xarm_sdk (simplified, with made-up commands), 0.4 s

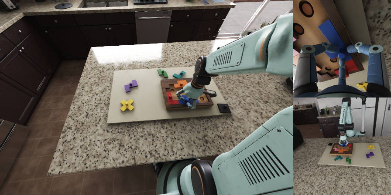R 315 -61 49, -1 0 -100, -50 86 1, 28, tips 0 -22 132, 19 11 132, -19 11 132. Base. Camera 44 202 554, 54 -6 -84, -11 -99 0
arm.set_servo_cartesian([315.2, -60.9, 48.7, 179.6, -0.7, -149.9])
arm.set_gripper_position(167)
arm.move_thumb(0.0, -22.2, 132.1)
arm.move_index(19.1, 11.0, 132.1)
arm.move_middle(-18.9, 10.7, 132.1)
base.move(0.0, 0.0, 0.0)

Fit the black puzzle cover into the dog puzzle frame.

arm.set_servo_cartesian([311.9, -77.5, 73.7, 179.6, -0.7, -156.5])
arm.set_gripper_position(170)
arm.move_thumb(0.0, -22.2, 132.6)
arm.move_index(19.8, 11.1, 132.1)
arm.move_middle(-19.6, 11.2, 132.1)
